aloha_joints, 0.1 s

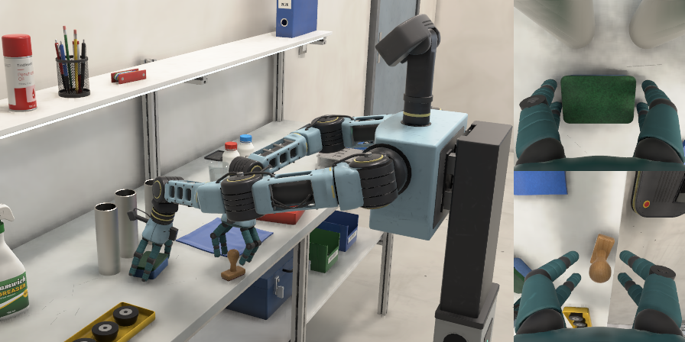R joints 82 -2 -95 72 -96 70 75, 462 128 61, 5 20 -98, -100 0 -5, 55, tips 19 -35 131, 19 35 131, -19 36 131, -19 -36 131. L joints 77 21 -92 48 -105 65 -48, 668 207 22, 27 5 -96, 18 -98 0, 112, tips 19 66 131, 19 -66 131, -19 -66 131, -19 66 131. Torso joints 755. Camera -334 1536 839, 44 -84 -32, -89 -46 1
[1.352, 0.364, -1.605, 0.835, -1.839, 1.134, -0.844, 1.00, 0.019, 0.066, 0.131, 0.019, -0.066, 0.131, -0.019, -0.066, 0.131, -0.019, 0.066, 0.131, 1.424, -0.031, -1.667, 1.257, -1.684, 1.229, 1.301, 0.49, 0.019, -0.035, 0.131, 0.019, 0.035, 0.131, -0.019, 0.036, 0.131, -0.019, -0.036, 0.131, 0.755]

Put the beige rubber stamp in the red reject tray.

[1.353, 0.364, -1.605, 0.835, -1.839, 1.134, -0.844, 0.92, 0.019, 0.057, 0.131, 0.019, -0.057, 0.131, -0.019, -0.057, 0.131, -0.019, 0.057, 0.131, 1.424, -0.031, -1.667, 1.257, -1.684, 1.229, 1.301, 0.41, 0.019, -0.030, 0.131, 0.019, 0.030, 0.131, -0.019, 0.031, 0.131, -0.019, -0.031, 0.131, 0.755]
